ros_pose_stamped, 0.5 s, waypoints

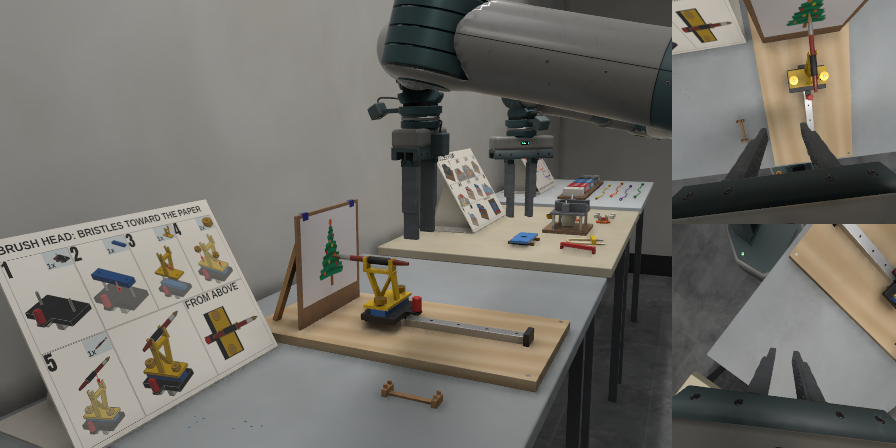R 419 -490 991, 0 0 -100, 94 35 0, 30. L 569 -88 1023, 1 0 -100, -20 -98 0, 60. Base. Camera 387 915 1214, 31 -94 -18, -95 -31 -3
right_pose: {position: {x: 0.4186, y: -0.4897, z: 0.9913}, orientation: {x: -0.569, y: -0.823, z: -0.001, w: 0.002}}
right_gripper: {position: 0.0305}
left_pose: {position: {x: 0.5689, y: -0.0883, z: 1.0226}, orientation: {x: 0.995, y: -0.101, z: 0.004, w: 0.002}}
left_gripper: {position: 0.0603}
base: {forward: 0.0000, left: 0.0000, turn_left: 0.000}

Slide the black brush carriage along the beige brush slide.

right_pose: {position: {x: 0.4184, y: -0.4899, z: 0.9913}, orientation: {x: -0.569, y: -0.823, z: 0.000, w: 0.001}}
right_gripper: {position: 0.0310}
left_pose: {position: {x: 0.5552, y: -0.0407, z: 0.9782}, orientation: {x: 0.995, y: -0.101, z: 0.001, w: 0.001}}
base: {forward: 0.0002, left: -0.0002, turn_left: 0.000}
